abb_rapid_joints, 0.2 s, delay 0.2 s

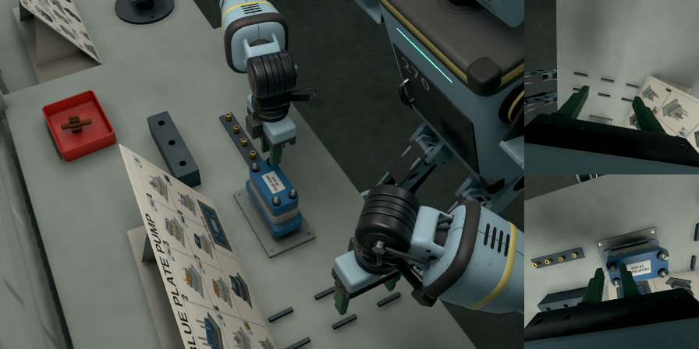R joints 120 19 -89 99 -84 92 -100, 460 -33 152, 0 0 -100, 0 100 0, 28. L joints 120 60 -82 106 97 -102 -42, 473 324 198, 0 0 -100, 100 1 0, 78. Torso joints 430. Base. Camera 775 598 992, -26 -55 -79, -90 44 -1
T_ROB_R: MoveAbsJ [119.9,18.6,-89.1,98.9,-84.1,92.1,-99.6], vmax, fine, tool0;
T_ROB_R: g_MoveTo 27.9;
T_ROB_L: MoveAbsJ [120.3,59.7,-82.0,106.2,96.9,-102.1,-41.9], vmax, fine, tool0;
T_ROB_L: g_MoveTo 78.0;
Set_torso [429.9];
Set_base [0.0,0.0,0.0];

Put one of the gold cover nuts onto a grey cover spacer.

T_ROB_R: MoveAbsJ [123.2,26.1,-89.7,104.2,-81.1,92.3,-75.7], vmax, fine, tool0;
T_ROB_R: g_MoveTo 21.9;
